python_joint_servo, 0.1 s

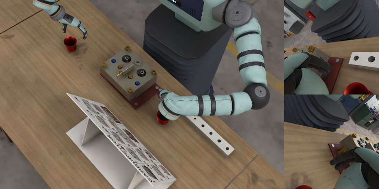R joints 40 65 -21 97 152 -122 -41, 422 -304 910, 0 1 -100, -45 89 1, 76, tips 13 -5 104, 18 83 105, 3 84 105. L joints 65 62 -55 97 149 -104 -52, 435 194 903, 0 0 -100, 64 77 0, 75, tips 13 5 104, 18 -83 105, 4 -83 105. Torso joints 220. Base. Camera 1057 512 2143, -42 -29 -86, -65 76 6
right.servo_j([0.694, 1.143, -0.372, 1.690, 2.647, -2.135, -0.712])
right.gripper.move(0.076)
right.move_thumb(0.013, -0.005, 0.104)
right.move_index(0.018, 0.083, 0.105)
right.move_middle(0.003, 0.084, 0.105)
left.servo_j([1.140, 1.080, -0.964, 1.687, 2.606, -1.813, -0.916])
left.gripper.move(0.075)
left.move_thumb(0.013, 0.005, 0.104)
left.move_index(0.018, -0.083, 0.105)
left.move_middle(0.004, -0.083, 0.105)
torso.move(0.220)
base.move(0.000, 0.000, 0.000)

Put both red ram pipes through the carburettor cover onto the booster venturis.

right.servo_j([0.667, 1.111, -0.354, 1.634, 2.614, -2.167, -0.752])
left.servo_j([1.110, 1.075, -0.963, 1.669, 2.579, -1.806, -0.949])
left.gripper.move(0.076)
left.move_index(0.018, -0.083, 0.106)
left.move_middle(0.004, -0.084, 0.105)
